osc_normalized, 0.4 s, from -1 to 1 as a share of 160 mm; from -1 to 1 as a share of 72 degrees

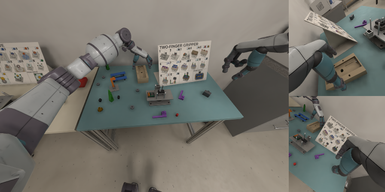R 614 -296 300, 0 0 -100, 90 43 0, 16, tips 21 33 154, 23 84 155, 9 54 93. L 872 161 103, -1 0 -100, -32 95 0, 114, tips 21 9 153, 30 -125 155, 6 -125 154. Base. Head 11 51. Camera 202 14 561, 62 12 -77, 18 -98 0

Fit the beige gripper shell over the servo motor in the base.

[0.000, 0.000, 0.000, 0.000, 0.000, 0.000, 0.74, 0.000, 0.000, 0.000, 0.000, 0.000, 0.000, 0.000, 0.000, 0.000, 0.006, 0.008, -0.219, 0.001, -0.007, 0.007, -0.91, 0.000, 0.000, 0.000, 0.000, 0.000, 0.000, 0.000, 0.000, 0.000, 0.000, 0.000, 0.000, 0.000, 0.000]
